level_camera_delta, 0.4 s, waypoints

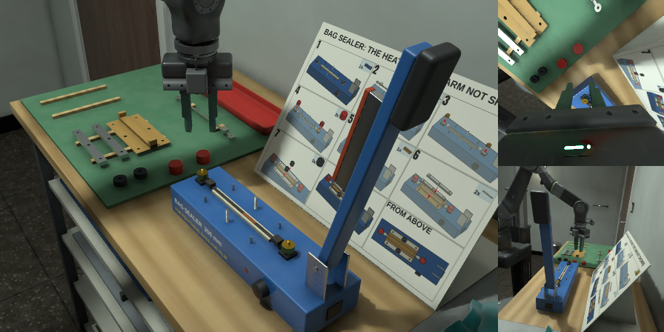R -80 444 798, 0 100 0, 100 0 2, 30. Base. Camera 571, 0 55 83, 100 -1 0

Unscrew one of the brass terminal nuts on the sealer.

R503501454500549500500
